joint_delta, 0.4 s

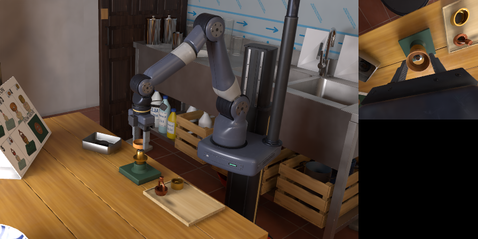R joints 21 31 89 0 60 -4, 470 -159 136, 0 0 -100, 30 95 0, 58. Torso joints 463. Camera 1556 733 786, -77 -52 -36, -57 82 6

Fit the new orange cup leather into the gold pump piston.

R500509507500484499494
